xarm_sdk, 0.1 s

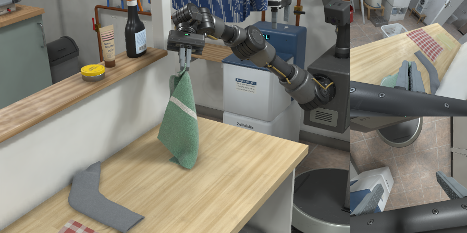R 313 51 207, 0 0 -100, 0 100 0, 110. L 245 890 302, -45 76 -47, 78 59 21, 5. Camera -604 2133 879, 52 -73 -44, -82 -57 -4
right.set_servo_cartesian([312.7, 50.9, 206.8, -180.0, 0.0, -179.9])
right.set_gripper_position(850)
left.set_servo_cartesian([244.9, 890.5, 302.5, 155.6, -58.8, 148.4])
left.set_gripper_position(35)

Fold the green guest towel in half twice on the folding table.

right.set_servo_cartesian([312.5, 51.0, 206.8, -180.0, 0.0, -179.9])
left.set_servo_cartesian([229.9, 874.8, 284.3, 156.1, -51.0, 153.5])
left.set_gripper_position(0)
